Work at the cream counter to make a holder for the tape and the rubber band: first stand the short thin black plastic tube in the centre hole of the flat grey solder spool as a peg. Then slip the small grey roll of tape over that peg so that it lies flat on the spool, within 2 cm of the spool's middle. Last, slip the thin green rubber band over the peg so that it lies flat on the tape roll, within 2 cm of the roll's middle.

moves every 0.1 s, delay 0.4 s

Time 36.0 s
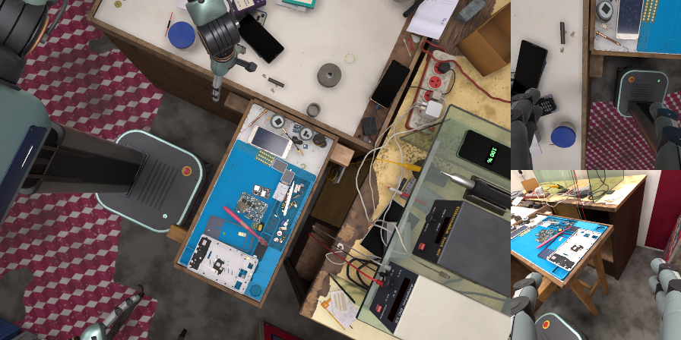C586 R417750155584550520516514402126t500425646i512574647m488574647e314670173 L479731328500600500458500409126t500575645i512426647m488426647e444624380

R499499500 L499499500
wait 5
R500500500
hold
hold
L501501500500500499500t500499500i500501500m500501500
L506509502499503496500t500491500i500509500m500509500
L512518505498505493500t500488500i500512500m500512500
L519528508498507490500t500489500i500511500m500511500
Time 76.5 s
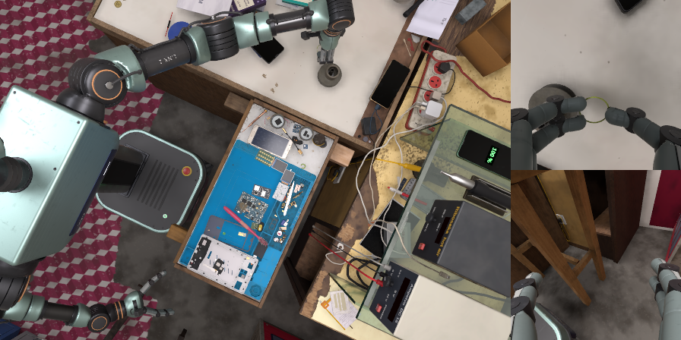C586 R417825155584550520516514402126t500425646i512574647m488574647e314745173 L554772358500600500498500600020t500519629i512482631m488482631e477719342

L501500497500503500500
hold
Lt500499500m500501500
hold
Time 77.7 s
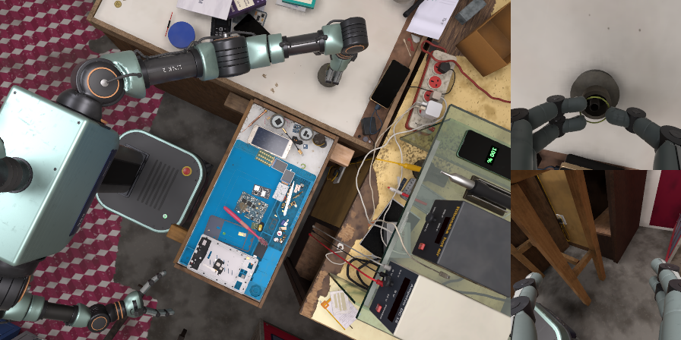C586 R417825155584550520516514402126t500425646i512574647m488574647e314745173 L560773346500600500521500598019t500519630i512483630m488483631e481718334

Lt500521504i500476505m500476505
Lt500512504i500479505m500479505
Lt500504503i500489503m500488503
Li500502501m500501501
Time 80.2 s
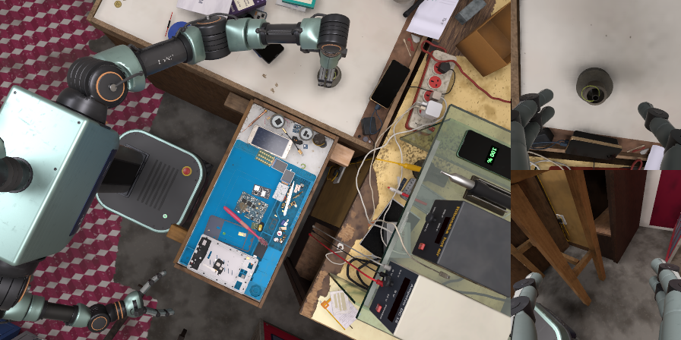C586 R417825155584550520516514402126t500425646i512574647m488574647e314745173 L552757344521598506520490598105t500562646i512440647m488440647e464723358

hold
hold
hold
L499498500
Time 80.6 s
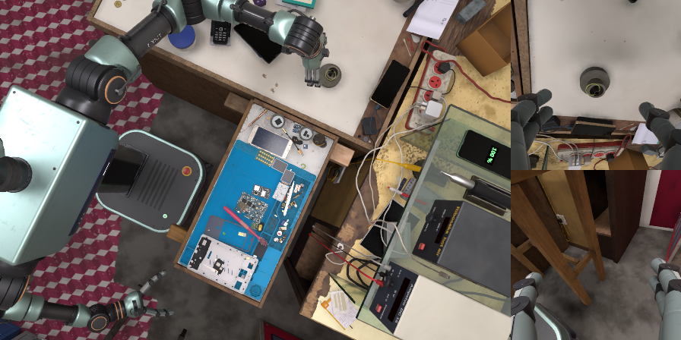C586 R417825155584550520516514402126t500425646i512574647m488574647e314745173 L545749342534594509519484597105t500562646i512440647m488439647e455710371

hold
L499499500
hold
hold
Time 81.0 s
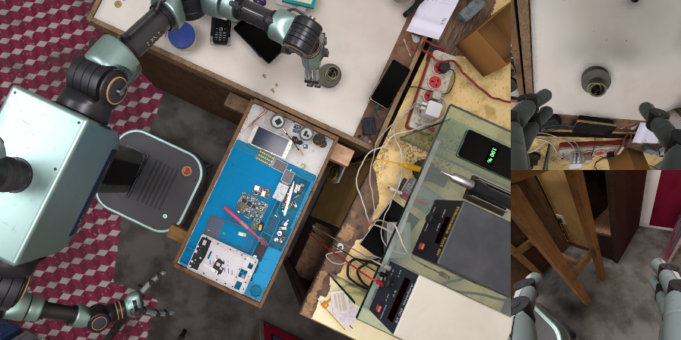C586 R417825155584550520516514402126t500425646i512574647m488574647e314745173 L545750342533594508519485597105t500562646i512440647m488439647e455710371

hold
hold
hold
hold
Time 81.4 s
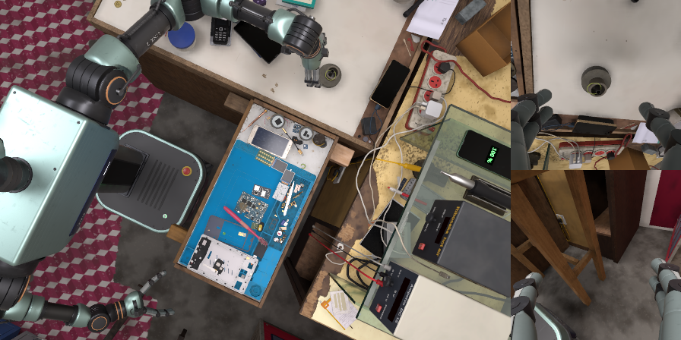C586 R417825155584550520516514402126t500425646i512574647m488574647e314745173 L545750342533594508519485597105t500562646i512440647m488439647e455710371

hold
hold
hold
hold
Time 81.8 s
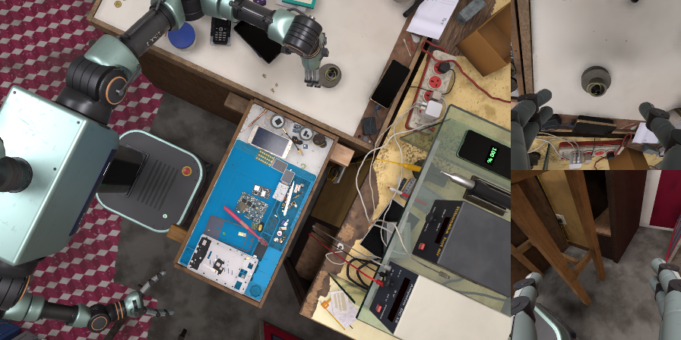C586 R417825155584550520516514402126t500425646i512574647m488574647e314745173 L545749342533594508519485597105t500562646i512440647m488439647e455710371

done
